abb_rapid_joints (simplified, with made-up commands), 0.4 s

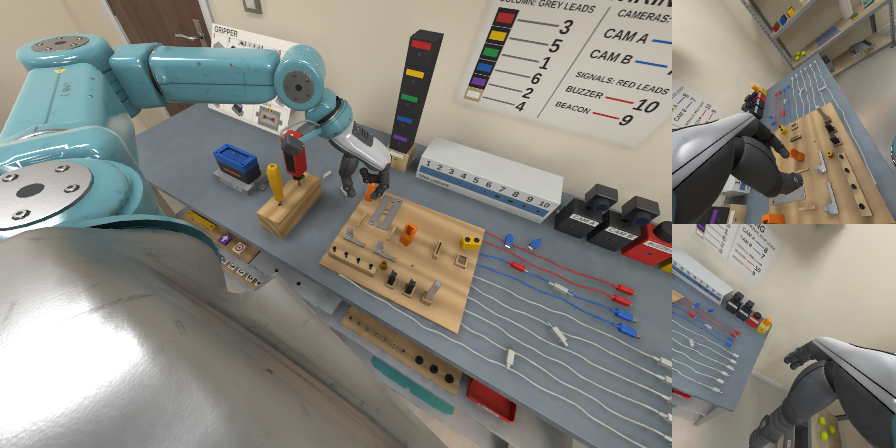R joints 109 93 -66 115 -88 91 -158, 369 -449 405, 0 0 -100, 100 0 0, 96, tips 15 -12 123, 21 106 124, 4 106 125. L joints 89 82 -86 128 93 -53 -8, 383 263 217, 0 1 -100, -61 79 1, 15, tips 15 -25 125, 15 -68 125, 6 -43 74. Torso joints 382. Base. Head 45 52. Camera 97 53 571, 43 43 -79, 71 -71 0
T_ROB_R: MoveAbsJ [109.1,93.1,-66.5,115.3,-88.4,90.8,-157.6], v10, fine, tool0;
T_ROB_R: g_MoveTo 96.0;
T_ROB_R: Set_thumb [15.0,-12.0,123.1];
T_ROB_R: Set_index [21.2,105.6,124.2];
T_ROB_R: Set_middle [4.0,106.3,125.3];
T_ROB_L: MoveAbsJ [89.2,81.9,-86.5,128.1,92.9,-52.8,-8.0], v10, fine, tool0;
T_ROB_L: g_MoveTo 15.4;
T_ROB_L: Set_thumb [15.2,-25.1,124.7];
T_ROB_L: Set_index [15.4,-67.6,125.0];
T_ROB_L: Set_middle [6.2,-43.4,74.2];
Set_torso [381.6];
Set_base [0.0,0.0,0.0];
Set_head [45.0,52.2];

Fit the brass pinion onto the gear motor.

T_ROB_R: MoveAbsJ [109.1,93.2,-66.5,115.3,-88.4,90.7,-157.6], v10, fine, tool0;
T_ROB_L: MoveAbsJ [83.8,68.5,-95.0,122.8,86.5,-43.7,-13.7], v300, fine, tool0;
T_ROB_L: g_MoveTo 15.5;
T_ROB_L: Set_thumb [14.5,-25.4,124.1];
T_ROB_L: Set_index [15.2,-67.9,125.1];
T_ROB_L: Set_middle [6.1,-43.3,74.3];
